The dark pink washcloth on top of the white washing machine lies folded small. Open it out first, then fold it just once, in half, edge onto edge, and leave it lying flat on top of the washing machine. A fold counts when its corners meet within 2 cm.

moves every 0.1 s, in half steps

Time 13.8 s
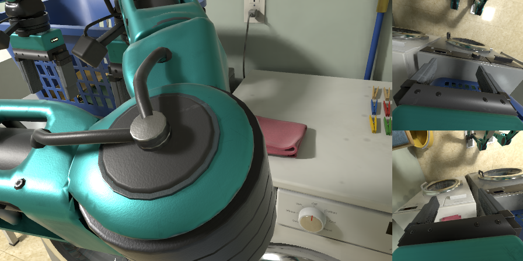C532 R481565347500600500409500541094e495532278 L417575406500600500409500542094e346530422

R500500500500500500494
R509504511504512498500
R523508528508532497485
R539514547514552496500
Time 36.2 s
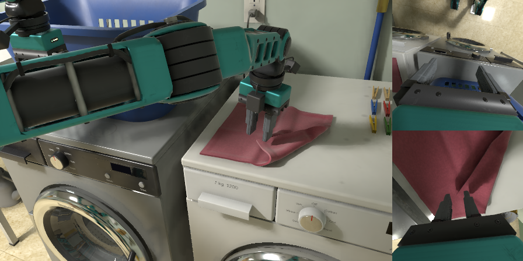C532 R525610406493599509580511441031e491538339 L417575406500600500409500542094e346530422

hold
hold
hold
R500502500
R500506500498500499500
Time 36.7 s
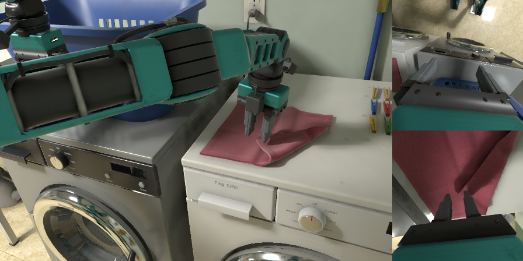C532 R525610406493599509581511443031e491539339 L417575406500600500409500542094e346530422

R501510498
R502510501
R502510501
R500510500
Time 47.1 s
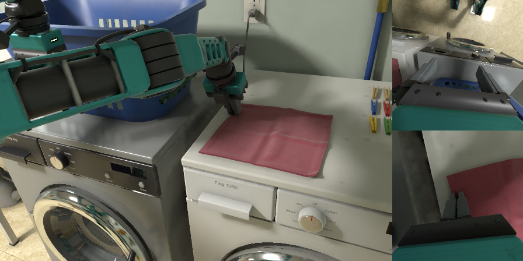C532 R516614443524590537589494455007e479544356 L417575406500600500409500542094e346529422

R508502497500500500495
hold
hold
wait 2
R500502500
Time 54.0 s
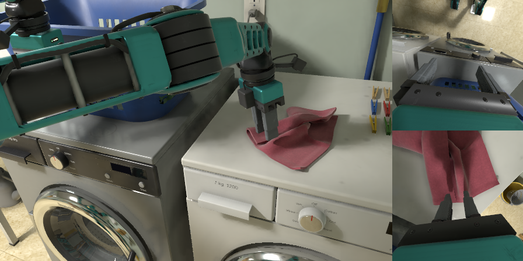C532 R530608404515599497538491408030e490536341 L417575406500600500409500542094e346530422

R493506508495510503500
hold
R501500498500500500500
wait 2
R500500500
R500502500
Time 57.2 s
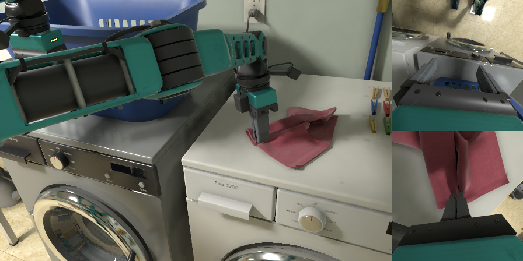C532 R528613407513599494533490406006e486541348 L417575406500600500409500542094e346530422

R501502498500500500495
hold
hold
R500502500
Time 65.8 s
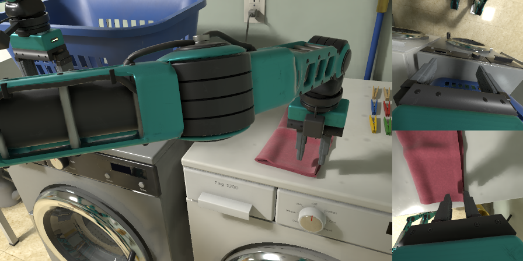C532 R548606380504599513591502458031e499537317 L417575406500600500409500542094e346530422

R491428529529500485500
R488422538537500482500
R487418542541500480500e501482435
R487420542541498480500
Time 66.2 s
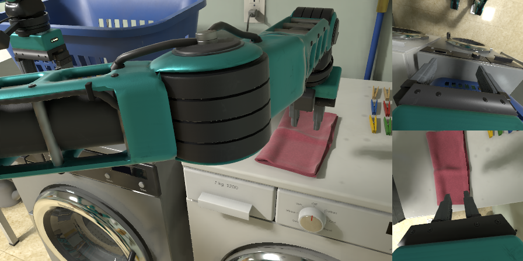C532 R545589387517591538591500458031e500533303 L417575406500600500409500542094e346530422

R487438533533498484500
R492456522522500490500
R496478510511500496500
R499494504
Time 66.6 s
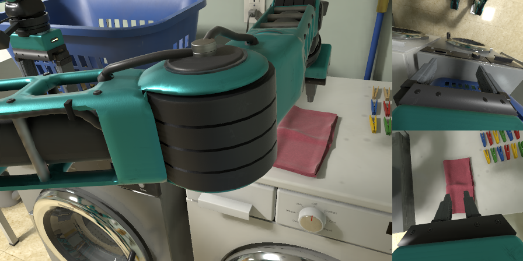C532 R543578392524581553591500459031e499532296 L417575406500600500409500542094e346530422

hold
hold
R500500500500500500540
R500500500500500500540
R500500500500500500540
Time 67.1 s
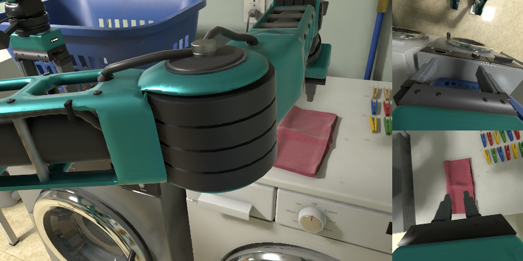C532 R543578393524581554591500459033e499532296 L417575406500600500409500542094e346530422

R500500500500500500540
R500500500500500500540
R501500498500500500540
R501500498500500500534
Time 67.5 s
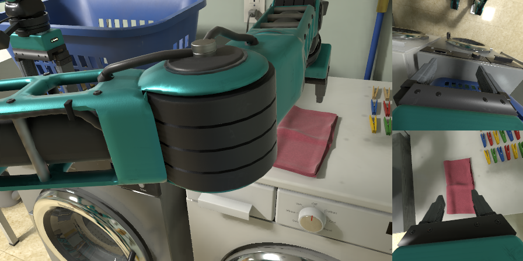C532 R543578393524581554591500459069e499532296 L417575406500600500409500542094e346530422

hold
hold
hold
hold
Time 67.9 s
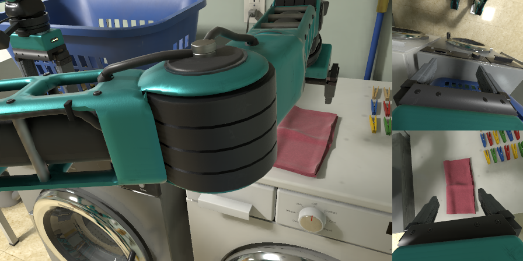C532 R543578393524581554591500459094e499532296 L417575406500600500409500542094e346530422

hold
hold
hold
hold
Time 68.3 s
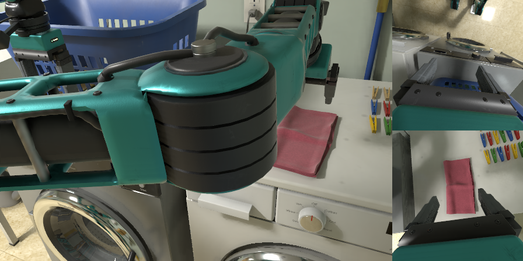C532 R543578393524581554591500459094e499532296 L417575406500600500409500542094e346530422

hold
hold
hold
hold
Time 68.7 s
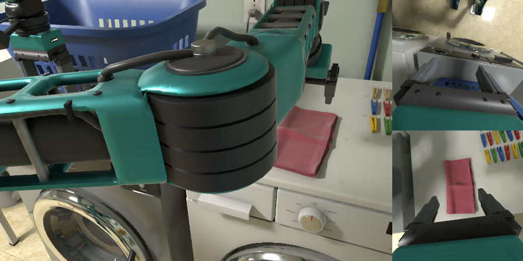C532 R543578393524581554591500459094e499532296 L417575406500600500409500542094e346530422

done
